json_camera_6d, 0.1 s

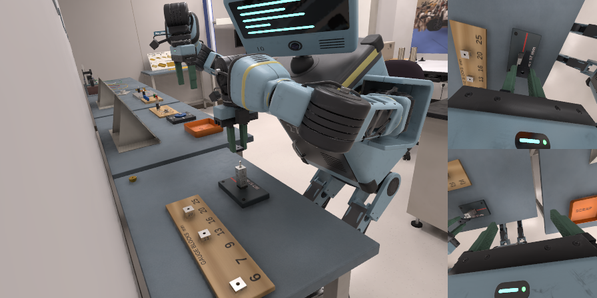R -125 -223 945, 10 92 39, -46 -30 83, 110. L 40 -7 781, 9 92 39, 89 -25 39, 24. Base. Camera 439, -10 -92 -38
{"right": {"position": [-0.125, -0.223, 0.945], "rotation": [-0.881, 0.259, -0.395, -0.462, -0.304, 0.833], "gripper": 0.110}, "left": {"position": [0.040, -0.007, 0.781], "rotation": [-0.454, -0.308, 0.836, 0.887, -0.249, 0.390], "gripper": 0.024}, "base": [0.000, 0.000, 0.000]}

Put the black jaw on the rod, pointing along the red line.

{"right": {"position": [-0.125, -0.223, 0.946], "rotation": [-0.882, 0.259, -0.394, -0.462, -0.304, 0.833], "gripper": 0.110}, "left": {"position": [0.041, -0.004, 0.781], "rotation": [-0.454, -0.308, 0.836, 0.886, -0.249, 0.390], "gripper": 0.000}, "base": [0.000, 0.000, 0.000]}
